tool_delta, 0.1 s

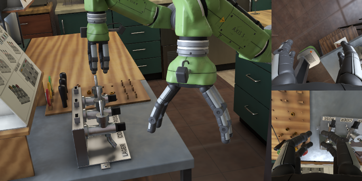R -148 337 1039, -8 100 -3, 27 -1 -96, 24, tips 18 -20 147, 18 20 147, -18 20 147, -18 -20 147. L 84 333 588, -8 98 -18, -92 0 39, 126, tips 18 74 147, 18 -74 147, -18 -74 147, -18 74 147. Base. Camera 501, -3 38 92, 100 7 0

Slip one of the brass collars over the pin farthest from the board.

R516460525499496492501t500500500i500500500m500500500r500500500 L500500500500500500500 B500500500
